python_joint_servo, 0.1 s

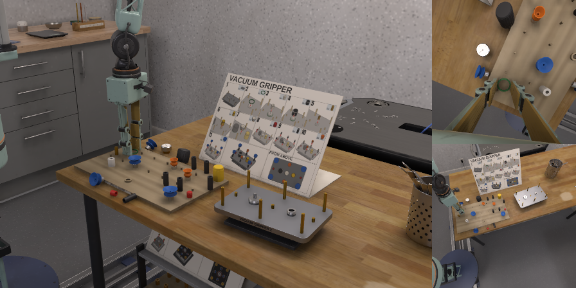R joints -56 57 134 0 -11 39, 324 433 38, 0 0 -100, 29 -96 0, 41. Torso joints 252. Base. Camera 1532 -523 650, -61 70 -37, 75 66 0
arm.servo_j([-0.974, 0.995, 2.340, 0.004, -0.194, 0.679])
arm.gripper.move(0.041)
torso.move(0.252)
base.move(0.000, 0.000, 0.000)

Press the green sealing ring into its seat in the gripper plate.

arm.servo_j([-0.974, 0.978, 2.345, 0.004, -0.182, 0.678])
arm.gripper.move(0.031)
